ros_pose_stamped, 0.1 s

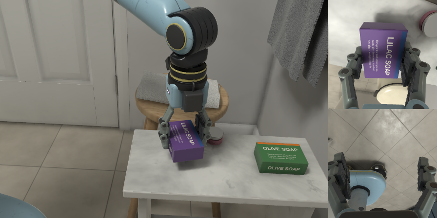R 628 -243 677, -1 0 -100, 0 -100 0, 104. L 319 472 548, 1 1 -100, 50 86 1, 58. Camera 645 97 955, -60 58 -56, 68 73 4
right_pose: {position: {x: 0.6282, y: -0.2426, z: 0.6773}, orientation: {x: -1.000, y: -0.001, z: 0.004, w: 0.001}}
right_gripper: {position: 0.1040}
left_pose: {position: {x: 0.3190, y: 0.4722, z: 0.5477}, orientation: {x: 0.261, y: 0.965, z: 0.007, w: 0.003}}
left_gripper: {position: 0.0580}

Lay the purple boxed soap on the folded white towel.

right_pose: {position: {x: 0.6282, y: -0.2425, z: 0.6773}, orientation: {x: -1.000, y: 0.000, z: 0.004, w: 0.001}}
left_pose: {position: {x: 0.3194, y: 0.4708, z: 0.5626}, orientation: {x: 0.261, y: 0.965, z: 0.004, w: 0.002}}
left_gripper: {position: 0.0525}
